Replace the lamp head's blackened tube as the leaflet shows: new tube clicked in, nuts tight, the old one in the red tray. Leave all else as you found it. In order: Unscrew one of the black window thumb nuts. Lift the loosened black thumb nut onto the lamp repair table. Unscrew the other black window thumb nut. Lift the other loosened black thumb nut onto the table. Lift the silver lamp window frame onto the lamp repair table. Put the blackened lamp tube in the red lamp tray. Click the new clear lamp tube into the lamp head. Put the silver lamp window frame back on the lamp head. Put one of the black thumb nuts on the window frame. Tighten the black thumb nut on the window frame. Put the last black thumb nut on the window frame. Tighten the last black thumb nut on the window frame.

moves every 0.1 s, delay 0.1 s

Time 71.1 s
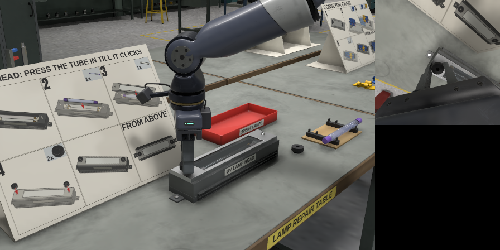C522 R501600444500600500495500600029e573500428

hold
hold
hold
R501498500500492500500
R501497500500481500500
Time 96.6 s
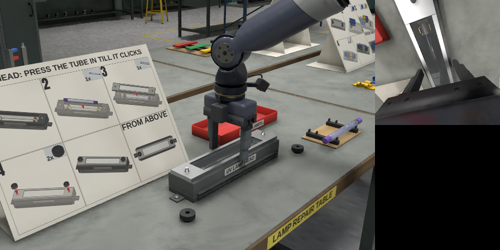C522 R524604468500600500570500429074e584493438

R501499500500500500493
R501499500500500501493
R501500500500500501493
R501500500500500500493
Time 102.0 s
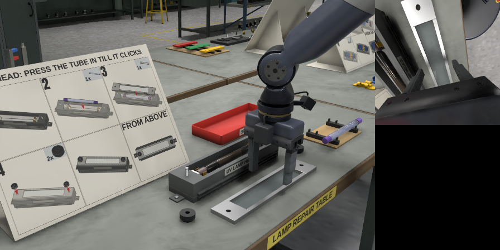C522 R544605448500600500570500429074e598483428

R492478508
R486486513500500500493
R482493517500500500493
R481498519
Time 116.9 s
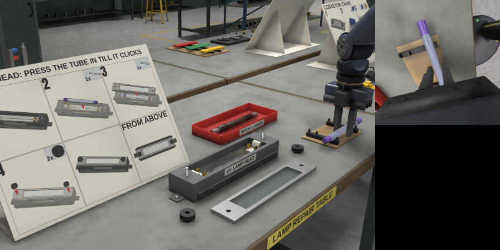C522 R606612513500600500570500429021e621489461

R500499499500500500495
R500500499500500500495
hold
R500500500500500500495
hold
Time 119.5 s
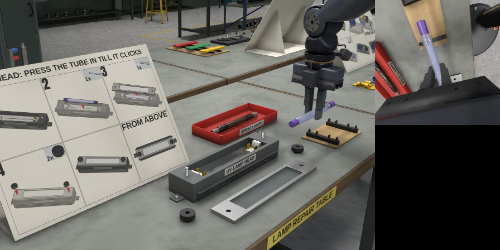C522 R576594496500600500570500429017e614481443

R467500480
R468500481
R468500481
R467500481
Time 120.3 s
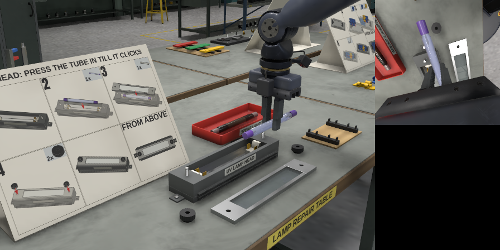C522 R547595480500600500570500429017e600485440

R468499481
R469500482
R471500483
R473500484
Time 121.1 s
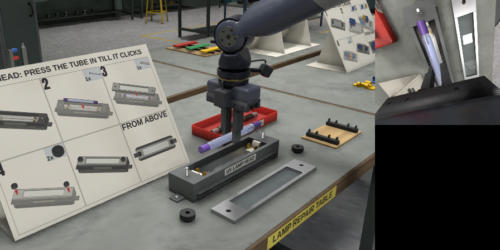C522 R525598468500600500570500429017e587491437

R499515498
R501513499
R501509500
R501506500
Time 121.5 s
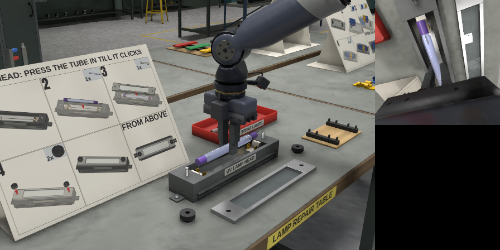C522 R524603467500600500570500429017e584493438

R501503500
hold
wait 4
R501498500
hold
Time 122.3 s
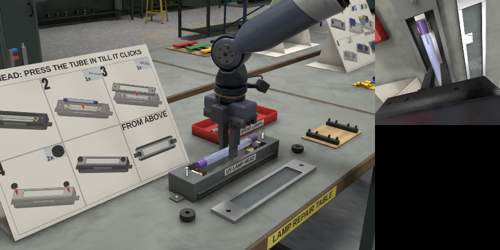C522 R524604467500600500570500429017e584493438

hold
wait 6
R501501501
R501503501
R501504500
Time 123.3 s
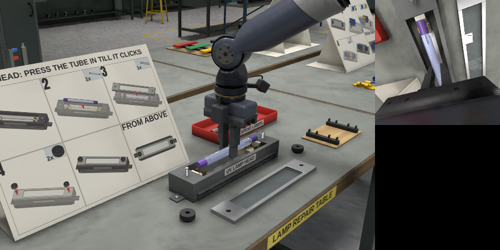C522 R524605467500600500570500429017e584494439

R501503500
R500503500
R500503501
R501503500
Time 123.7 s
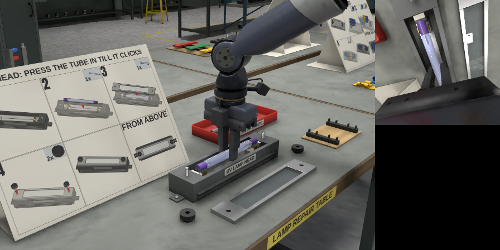C522 R524607468500600500570500429017e583494439

R501503500
R501503500
R501503501
R501502501
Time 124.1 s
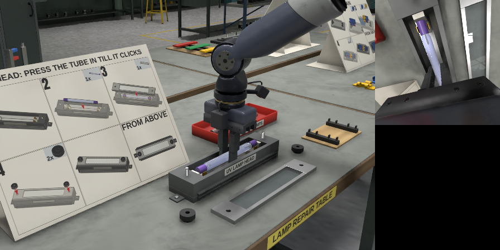C522 R524608468500600500570500429017e582495439

R501502500
R501502500
R501502500
R501502500
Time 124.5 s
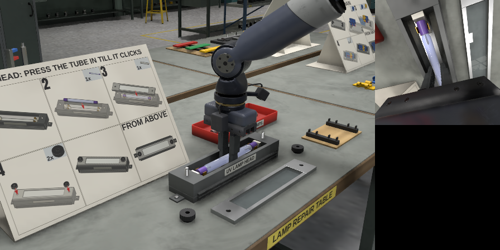C522 R524609468500600500570500429017e582495440

R501503500
R501503500
R501504500
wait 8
R501502500
R501501500
R502500501
R502499501
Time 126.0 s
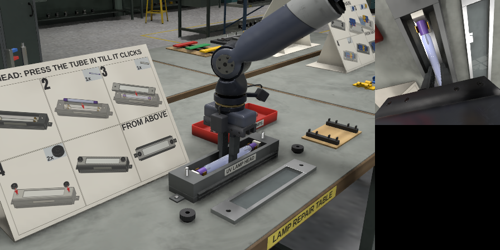C522 R524610468500600500570500429017e582496440

R502498501
R502497501
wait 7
R502497501500500500515
R502497501500500500508
R501498500
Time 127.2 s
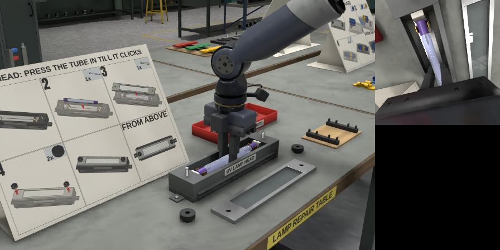C522 R524609468500600500570500429025e582495440

hold
hold
hold
R501493500
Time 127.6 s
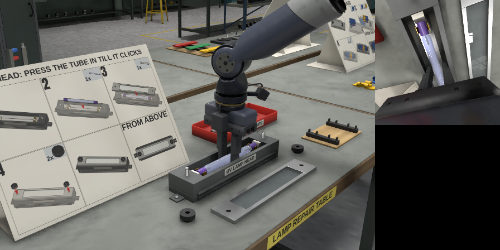C522 R524609468500600500570500429025e582495440

R501485500
R501478500
R503477498500500500540
R509480492500500500540
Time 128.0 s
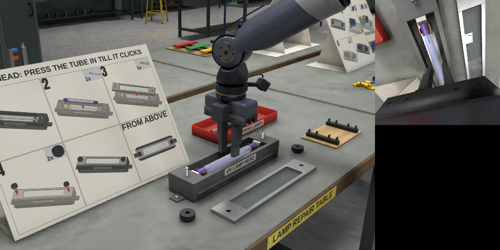C522 R525601468500600500570500429025e586492438

R515487486500500500540
R519493483500500500539
R520497482
R520499481
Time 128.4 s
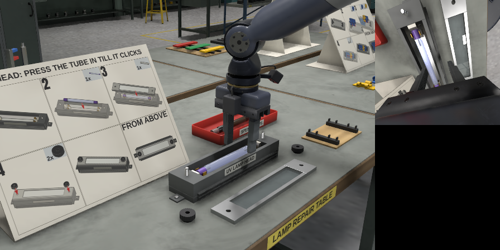C522 R532598461500600500570500429061e593487433

R521500480
R521500480
R520500480
R517506483
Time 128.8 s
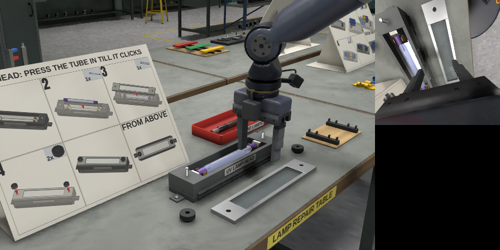C522 R540598452500600500570500429073e599482428

R513514487
R508520493
R503523498
R501522500
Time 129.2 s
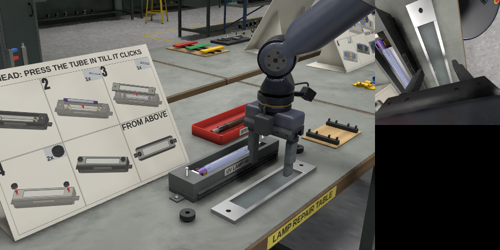C522 R544606448500600500570500429073e596484428

R501519500
R501515500
R501513500
R501509500
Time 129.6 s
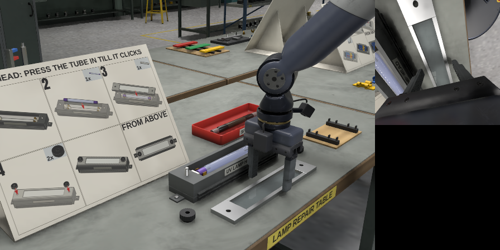C522 R544613448500600500570500429073e591486430

R501506500
R501503500
hold
hold
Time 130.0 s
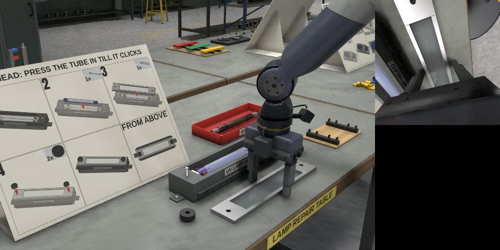C522 R544615448500600500570500429073e590487431

R500500500500500500493
hold
R500499500500500500493
R501499500500500500493
R501500500500500500493
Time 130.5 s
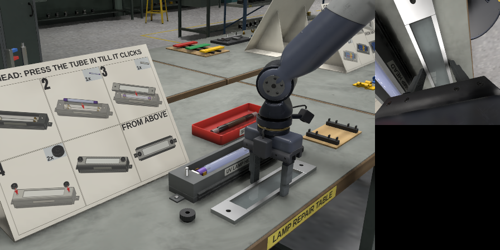C522 R544615448500600500570500429060e590487431

R501500500500500500493
hold
R501500500500500500493
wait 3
R501494500
R501488500
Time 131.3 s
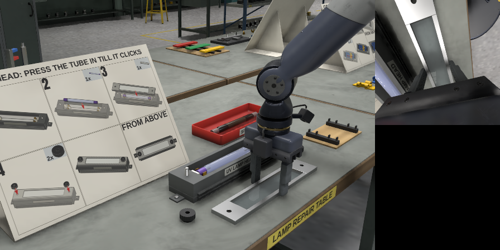C522 R544615448500600500570500429059e591487430

R501482501
R501478501
R501474500
R500472499
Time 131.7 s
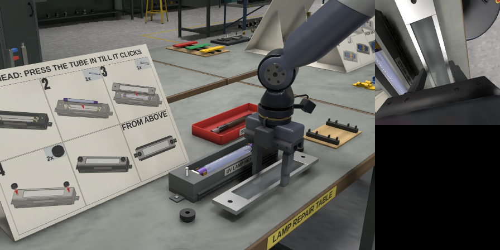C522 R544607448500600500570500429059e597483428

R499471501
R497473504
R492480509
R485487515
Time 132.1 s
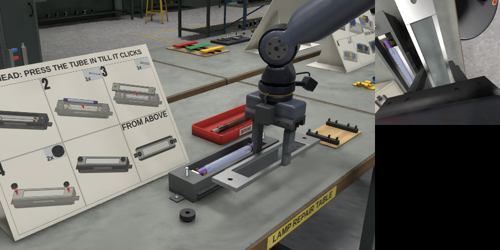C522 R543595449500600500570500429059e602481426

R482493518
R481497519
R481498520
R481499520
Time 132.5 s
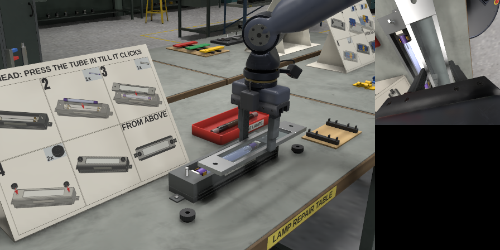C522 R535593457500600500570500429059e597484431

R481499519
R481499518
R484501515
R488505512
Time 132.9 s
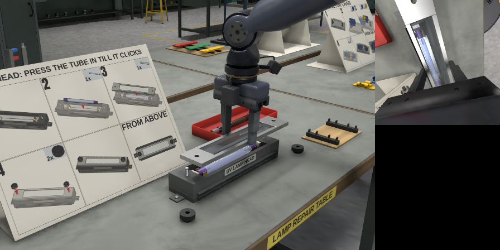C522 R527593465500600500570500429059e590488435

R493508507
R497509503
R500507501
R501505500
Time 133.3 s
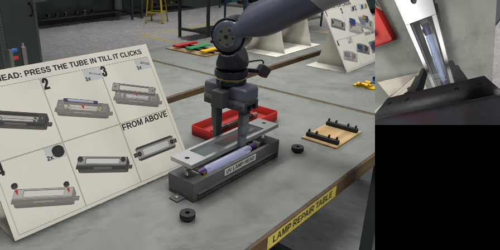C522 R524597468500600500570500429059e587491437

R501502500
hold
R501499500
hold
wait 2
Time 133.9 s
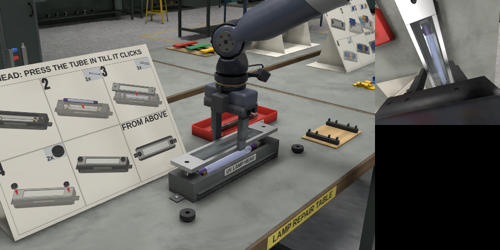C522 R524598468500600500570500429059e587491437

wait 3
R501501500
R501503500
R501504500
R501504500
R501504500
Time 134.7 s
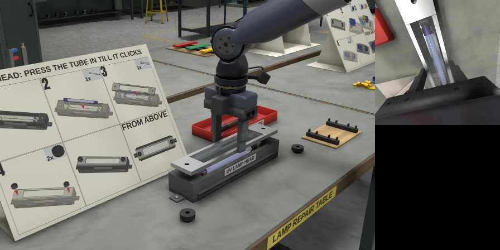C522 R524600468500600500570500429059e586492438

R501503499
R501503499
R501504500
R501504501
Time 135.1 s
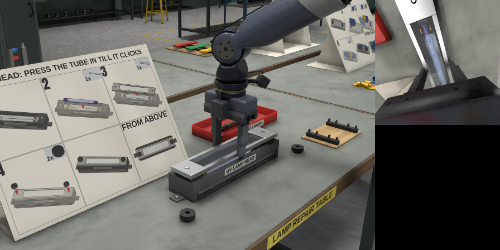C522 R524602468500600500570500429059e585493438

R502503500
R501501500
hold
R501500500
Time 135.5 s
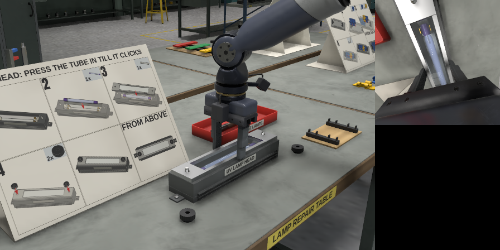C522 R524604468500600500570500429059e584493438

hold
R501501500500500500515
R501501500500500500511
hold
hold
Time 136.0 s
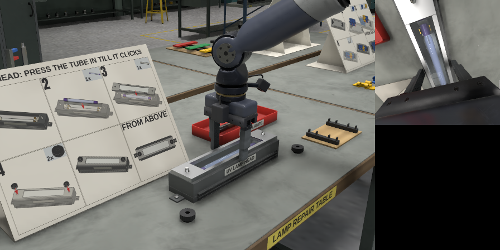C522 R524604468500600500570500429070e584493439

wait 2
R501492500
R502484500
R505478502500499500500
R510478505500497500500
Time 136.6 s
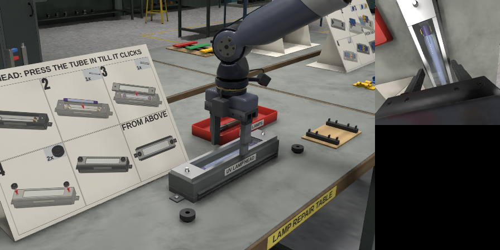C522 R525599468500600500571500429070e587491437

R518485510500494500500
R526493514500492500493
R530497517500491500500
R531498518500491500493
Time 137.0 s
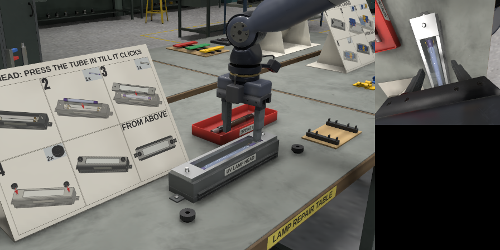C522 R535594474500600500578500437063e594487438

R531499518500491500493
R532500518500491500500
R532500519500491500493
R531500519501491499500
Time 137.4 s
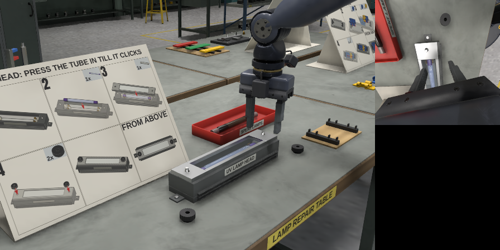C522 R549594481499600499586500448049e602484440

R531500519501492499495
R531500518500492500500
R532500518500491500500
R531502517500491500500
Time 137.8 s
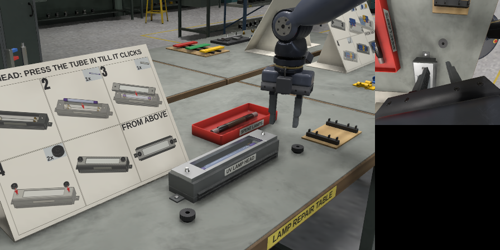C522 R562595489500600500592500460044e608483442

R526511514500491500500
R518520510500492499500
R510525505501492499500
R504525501501491500500
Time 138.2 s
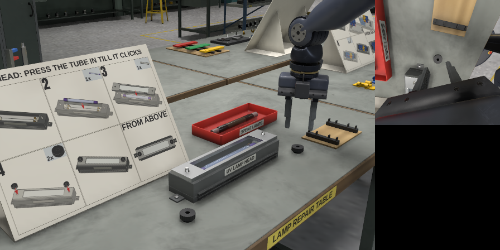C522 R571602494500600500596500472044e608484447

R501523499500491500500
R501521498500492500500
R500517499500492500500
R500514500500493500500
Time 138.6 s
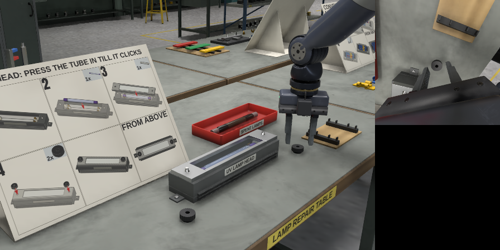C522 R571611493500600500599500485044e605488451

R500510500
R501507499
hold
hold
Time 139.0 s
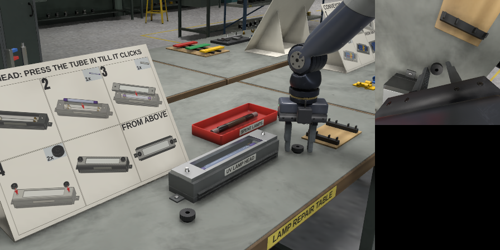C522 R571615493500600500599500488044e603489453

R500500500
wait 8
R499499500500500500493
R499499499500500500460
R499499499500500500462
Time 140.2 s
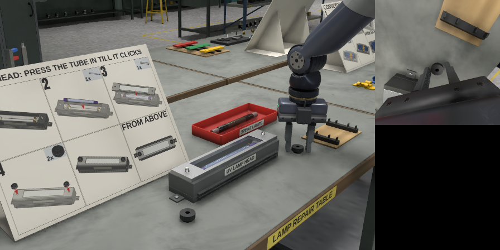C522 R571615493500600500599500488030e603489453

hold
hold
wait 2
R500492501500496500500
R500484501500492500500
